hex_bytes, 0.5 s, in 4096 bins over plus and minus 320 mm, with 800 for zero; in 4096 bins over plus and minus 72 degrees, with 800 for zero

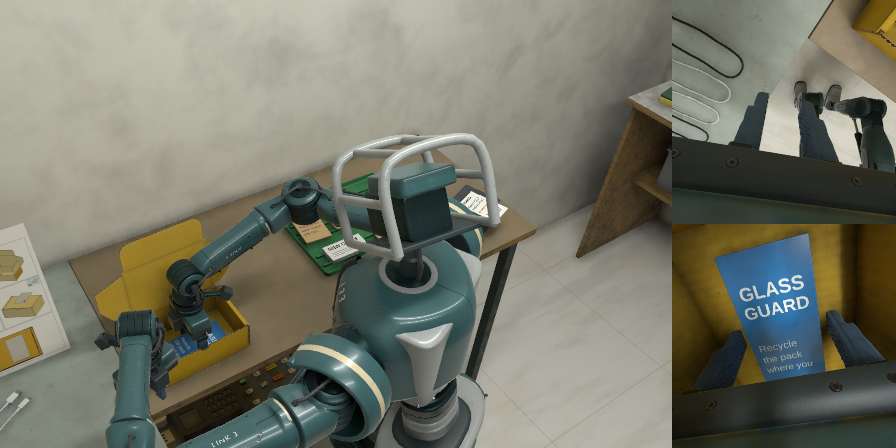R -260 1259 1006, 0 100 0, 58 0 -81, 82. L -292 1141 769, 0 100 0, 60 0 80, 32. Base. Camera 1274, 3 66 75, 100 -5 0

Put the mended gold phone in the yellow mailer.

8BE7F764A800800800426800800800800800800B57800800800
